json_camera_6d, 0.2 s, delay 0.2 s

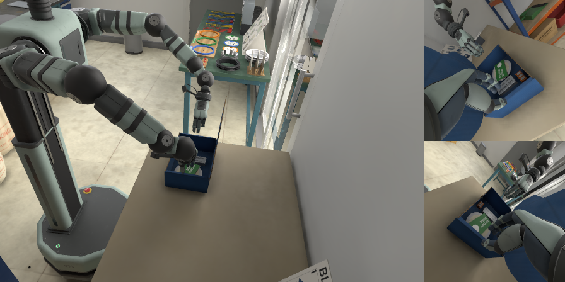R -95 89 973, -12 75 65, 20 -63 75, 22, tips 13 21 104, 17 56 106, 4 56 105, -10 56 102. L -64 -54 1164, -13 79 59, 3 -60 80, 22, tips 12 -22 104, 20 -56 105, 5 -56 105, -9 -35 50. Base. Camera 1628, 9 -78 -62
{"right": {"position": [-0.095, 0.089, 0.973], "rotation": [-0.973, -0.219, 0.072, 0.197, -0.629, 0.752], "gripper": 0.022, "thumb": [0.013, 0.021, 0.104], "index": [0.017, 0.056, 0.106], "middle": [0.004, 0.056, 0.105], "ring": [-0.010, 0.056, 0.102]}, "left": {"position": [-0.064, -0.054, 1.164], "rotation": [-0.991, -0.120, -0.057, 0.026, -0.596, 0.803], "gripper": 0.022, "thumb": [0.012, -0.022, 0.104], "index": [0.020, -0.056, 0.105], "middle": [0.005, -0.056, 0.105], "ring": [-0.009, -0.035, 0.050]}, "base": [0.000, 0.000, 0.000]}

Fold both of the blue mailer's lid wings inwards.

{"right": {"position": [-0.095, 0.086, 0.930], "rotation": [-0.873, -0.467, 0.140, 0.442, -0.635, 0.634], "gripper": 0.040, "thumb": [0.013, 0.013, 0.105], "index": [0.017, 0.066, 0.106], "middle": [0.003, 0.066, 0.105], "ring": [-0.010, 0.066, 0.102]}, "left": {"position": [-0.056, -0.074, 1.161], "rotation": [-0.940, -0.099, -0.327, -0.231, -0.521, 0.822], "gripper": 0.040, "thumb": [0.012, -0.013, 0.104], "index": [0.020, -0.066, 0.105], "middle": [0.006, -0.065, 0.105], "ring": [-0.009, -0.034, 0.055]}, "base": [0.000, 0.000, 0.000]}
